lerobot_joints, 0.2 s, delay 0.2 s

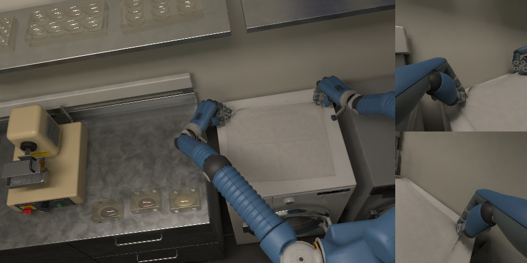R joints 112 -16 0 78 156 -26 -149, 887 0 47, 26 22 -94, 91 26 31, 0, tips 26 60 199, 31 83 200, 11 72 101, -19 69 90. L joints 89 30 1 43 -88 66 76, 886 456 46, 30 -63 -72, -82 21 -53, 0, tips 25 -61 199, 31 -85 201, 11 -72 101, -19 -69 90. Torso joints 322. Camera -227 442 1847, 50 8 -86, -9 -99 -14
{"right_j1.pos": 112.0, "right_j2.pos": -16.5, "right_j3.pos": 0.5, "right_j4.pos": 78.3, "right_j5.pos": 156.3, "right_j6.pos": -25.5, "right_j7.pos": -149.3, "right_grip.pos": 0, "right_thumb_x.pos": 26.3, "right_thumb_y.pos": 60.1, "right_thumb_z.pos": 198.7, "right_index_x.pos": 31.1, "right_index_y.pos": 83.4, "right_index_z.pos": 200.4, "right_middle_x.pos": 10.7, "right_middle_y.pos": 72.0, "right_middle_z.pos": 100.8, "right_ring_x.pos": -18.5, "right_ring_y.pos": 69.2, "right_ring_z.pos": 90.1, "left_j1.pos": 89.2, "left_j2.pos": 30.3, "left_j3.pos": 1.0, "left_j4.pos": 42.6, "left_j5.pos": -87.9, "left_j6.pos": 65.5, "left_j7.pos": 75.9, "left_grip.pos": 0, "left_thumb_x.pos": 25.1, "left_thumb_y.pos": -61.4, "left_thumb_z.pos": 198.7, "left_index_x.pos": 30.6, "left_index_y.pos": -85.0, "left_index_z.pos": 200.8, "left_middle_x.pos": 11.1, "left_middle_y.pos": -71.9, "left_middle_z.pos": 100.9, "left_ring_x.pos": -18.5, "left_ring_y.pos": -68.6, "left_ring_z.pos": 89.9, "t1.pos": 322.1}

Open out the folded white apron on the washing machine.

{"right_j1.pos": 111.2, "right_j2.pos": -17.0, "right_j3.pos": -0.5, "right_j4.pos": 78.2, "right_j5.pos": 158.6, "right_j6.pos": -28.2, "right_j7.pos": -151.0, "right_grip.pos": 0, "right_thumb_x.pos": 26.3, "right_thumb_y.pos": 51.2, "right_thumb_z.pos": 197.6, "right_index_x.pos": 29.0, "right_index_y.pos": 94.5, "right_index_z.pos": 200.5, "right_middle_x.pos": 10.7, "right_middle_y.pos": 71.0, "right_middle_z.pos": 109.9, "right_ring_x.pos": -18.5, "right_ring_y.pos": 67.2, "right_ring_z.pos": 98.0, "left_j1.pos": 87.9, "left_j2.pos": 30.4, "left_j3.pos": 2.5, "left_j4.pos": 41.4, "left_j5.pos": -86.1, "left_j6.pos": 65.4, "left_j7.pos": 73.9, "left_grip.pos": 0, "left_thumb_x.pos": 26.0, "left_thumb_y.pos": -52.4, "left_thumb_z.pos": 197.8, "left_index_x.pos": 27.6, "left_index_y.pos": -102.0, "left_index_z.pos": 202.8, "left_middle_x.pos": 11.1, "left_middle_y.pos": -70.9, "left_middle_z.pos": 109.9, "left_ring_x.pos": -18.5, "left_ring_y.pos": -64.6, "left_ring_z.pos": 99.9, "t1.pos": 322.0}
